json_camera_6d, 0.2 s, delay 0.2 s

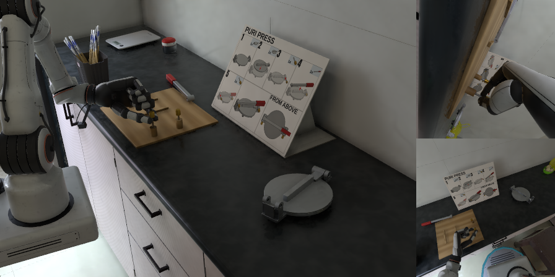R -176 -66 1632, 72 47 -51, 69 -39 61, 0, tips 24 53 175, 25 74 177, 9 64 89, -14 61 79, -31 59 72. Base. Camera 798, -6 -87 -49
{"arm": {"position": [-0.176, -0.066, 1.632], "rotation": [-0.086, 0.791, 0.606, 0.688, -0.393, 0.610], "gripper": 0.000, "thumb": [0.024, 0.053, 0.175], "index": [0.025, 0.074, 0.177], "middle": [0.009, 0.064, 0.089], "ring": [-0.014, 0.061, 0.079], "little": [-0.031, 0.059, 0.072]}, "base": [0.000, 0.000, 0.000]}

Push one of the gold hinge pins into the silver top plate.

{"arm": {"position": [-0.177, -0.075, 1.627], "rotation": [-0.087, 0.791, 0.606, 0.688, -0.392, 0.610], "gripper": 0.000, "thumb": [0.023, 0.068, 0.171], "index": [0.026, 0.058, 0.170], "middle": [0.009, 0.064, 0.089], "ring": [-0.015, 0.061, 0.079], "little": [-0.031, 0.059, 0.072]}, "base": [0.000, 0.000, 0.000]}
